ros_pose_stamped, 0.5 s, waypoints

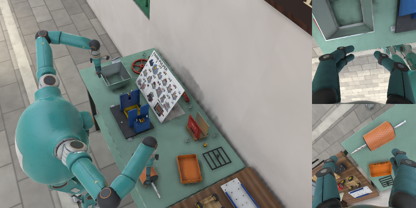R 354 -386 242, 0 -1 -100, 48 88 0, 126, tips 0 -74 146, 12 73 147, -12 73 147. L 374 414 202, 1 1 -100, -22 -97 -1, 46, tips 0 33 146, 12 -31 147, -12 -31 147. Base. Camera 35 -978 1581, 32 55 -77, 89 -46 4
right_pose: {position: {x: 0.3544, y: -0.3864, z: 0.2419}, orientation: {x: 0.247, y: 0.969, z: -0.002, w: 0.002}}
right_gripper: {position: 0.1261}
right_thumb: {thumb_x: 0.0000, thumb_y: -0.0739, thumb_z: 0.1456}
right_index: {index_x: 0.0115, index_y: 0.0726, index_z: 0.1468}
right_middle: {middle_x: -0.0115, middle_y: 0.0726, middle_z: 0.1468}
left_pose: {position: {x: 0.3739, y: 0.4142, z: 0.2018}, orientation: {x: -0.994, y: 0.113, z: -0.003, w: 0.003}}
left_gripper: {position: 0.0464}
left_thumb: {thumb_x: 0.0000, thumb_y: 0.0326, thumb_z: 0.1456}
left_index: {index_x: 0.0115, index_y: -0.0307, index_z: 0.1466}
left_middle: {middle_x: -0.0115, middle_y: -0.0311, middle_z: 0.1467}
base: {forward: 0.0000, left: 0.0000, turn_left: 0.000}

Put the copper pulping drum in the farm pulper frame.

right_pose: {position: {x: 0.3678, y: -0.3468, z: 0.2030}, orientation: {x: 0.525, y: 0.851, z: -0.001, w: 0.000}}
right_index: {index_x: 0.0115, index_y: 0.0727, index_z: 0.1467}
right_middle: {middle_x: -0.0115, middle_y: 0.0727, middle_z: 0.1467}
left_pose: {position: {x: 0.3738, y: 0.4141, z: 0.2018}, orientation: {x: -0.994, y: 0.113, z: -0.003, w: 0.003}}
left_gripper: {position: 0.0462}
left_thumb: {thumb_x: 0.0000, thumb_y: 0.0323, thumb_z: 0.1455}
left_index: {index_x: 0.0115, index_y: -0.0309, index_z: 0.1466}
left_middle: {middle_x: -0.0115, middle_y: -0.0315, middle_z: 0.1469}
